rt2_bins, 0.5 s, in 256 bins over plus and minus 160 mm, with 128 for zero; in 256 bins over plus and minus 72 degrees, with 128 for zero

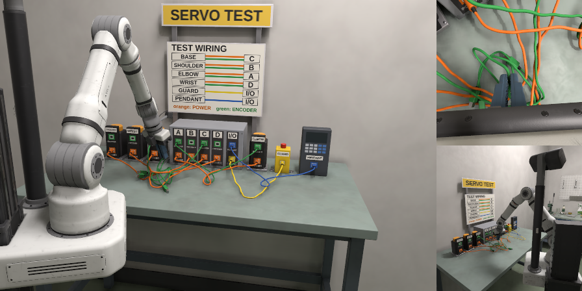R 323 525 104, 29 24 -93, 64 -77 0, 4. Base. Camera 198 -933 557, 23 94 -27, 97 -23 2

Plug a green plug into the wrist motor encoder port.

0 129 127 118 128 128 127 242 128 128 128
